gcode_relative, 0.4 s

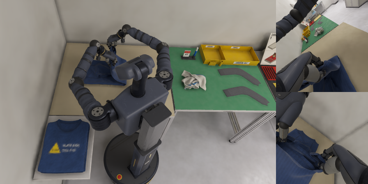R 663 -223 193, 2 3 -100, 63 78 4, 0, tips 16 41 123, 22 57 125, 4 55 125, -12 51 122, -28 52 110. L 511 -117 193, 0 0 -100, 48 88 0, 2, tips 16 -42 123, 22 -58 126, 3 -59 125, -13 -54 122, -28 -54 109. Base. Camera -376 408 1338, 41 -39 -82, -60 -80 9

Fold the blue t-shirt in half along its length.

T1 G91 G1 X-12.4 Y0.4 Z0.0 A0.0 B0.0 C0.0 S0.0
T2 G91 G1 X-12.6 Y-0.2 Z-0.7 A0.0 B0.0 C0.0 S0.0
M100 (base) 11.6 0.0 0.0
